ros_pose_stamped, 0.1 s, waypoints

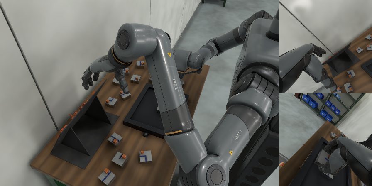R 338 85 81, 0 0 -100, -1 100 0, 41, tips 17 19 123, 26 76 125, 6 77 125, -13 42 57. L 493 353 375, 0 0 -100, -100 0 0, 96, tips 17 13 122, 29 -106 123, 6 -107 125, -18 -107 121. Base. Camera 194 770 836, 30 -65 -70, -91 -41 -1
right_pose: {position: {x: 0.3379, y: 0.0852, z: 0.0808}, orientation: {x: 0.006, y: -1.000, z: -0.001, w: 0.001}}
right_gripper: {position: 0.0409}
right_thumb: {thumb_x: 0.0167, thumb_y: 0.0191, thumb_z: 0.1234}
right_index: {index_x: 0.0262, index_y: 0.0764, index_z: 0.1246}
right_middle: {middle_x: 0.0056, middle_y: 0.0765, middle_z: 0.1245}
right_ring: {ring_x: -0.0135, ring_y: 0.0421, ring_z: 0.0568}
left_pose: {position: {x: 0.4931, y: 0.3530, z: 0.3752}, orientation: {x: 0.707, y: -0.707, z: 0.000, w: 0.000}}
left_gripper: {position: 0.0960}
left_thumb: {thumb_x: 0.0168, thumb_y: 0.0126, thumb_z: 0.1220}
left_index: {index_x: 0.0291, index_y: -0.1060, index_z: 0.1235}
left_middle: {middle_x: 0.0056, middle_y: -0.1069, middle_z: 0.1246}
left_ring: {ring_x: -0.0180, ring_y: -0.1070, ring_z: 0.1210}
base: {forward: 0.0000, left: 0.0000, turn_left: 0.000}

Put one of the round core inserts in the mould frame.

right_pose: {position: {x: 0.3373, y: 0.0852, z: 0.0730}, orientation: {x: 0.000, y: -1.000, z: -0.003, w: 0.001}}
right_gripper: {position: 0.0264}
right_thumb: {thumb_x: 0.0208, thumb_y: 0.0578, thumb_z: 0.1097}
right_index: {index_x: 0.0243, index_y: 0.0557, index_z: 0.1198}
right_middle: {middle_x: 0.0056, middle_y: 0.0557, middle_z: 0.1177}
right_ring: {ring_x: -0.0133, ring_y: 0.0417, ring_z: 0.0569}
left_pose: {position: {x: 0.4925, y: 0.3526, z: 0.3752}, orientation: {x: 0.707, y: -0.707, z: 0.000, w: 0.000}}
